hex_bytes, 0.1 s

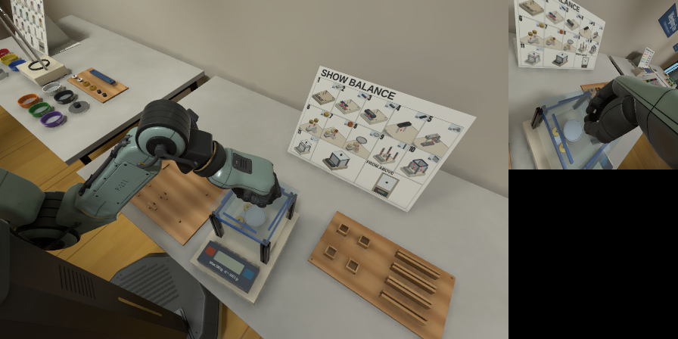R -18 476 288, 0 100 1, 100 0 3, 14, tips 21 42 148, 31 76 150, 7 75 149, -13 51 68. Base. Camera 661, -2 79 61, 100 3 0

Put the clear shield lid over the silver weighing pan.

7FE806802800800800FFE800800800800800800800800800800800800800800800
